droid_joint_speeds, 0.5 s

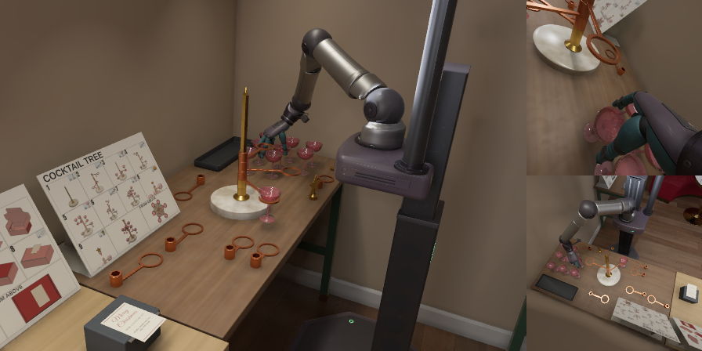R joints 32 68 -21 75 70 62 -133, 515 -290 100, 0 0 -100, 70 71 0, 93, tips 15 -8 124, 23 99 126, 6 102 126, -10 40 66, -22 39 59. Torso joints 779. Base. Camera -151 1326 775, 37 -84 -41, -90 -42 6

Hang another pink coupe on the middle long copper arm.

[0.00, 0.00, 0.00, 0.00, 0.00, 0.00, 0.00, 0.16, 0.000, 0.016, 0.001, -0.001, -0.004, 0.000, 0.000, -0.015, 0.000, 0.000, 0.000, 0.000, 0.000, 0.000, 0.000, 0.000, 0.000, 0.000, 0.000]
